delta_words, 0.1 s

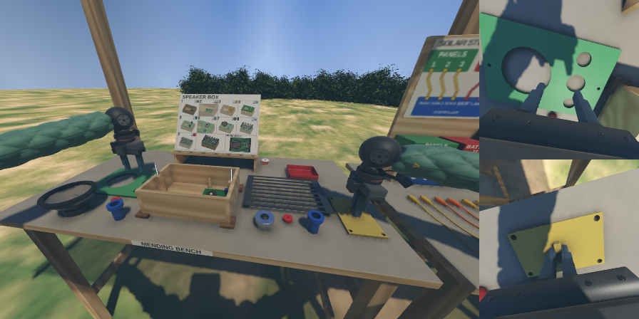R 380 375 406, 0 100 0, -15 0 -99, 11. L -449 324 604, 0 100 0, 99 0 -15, 56. Camera 398, 0 42 91, 100 0 0

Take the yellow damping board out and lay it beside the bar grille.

R right 0 tipaway 0 open 19
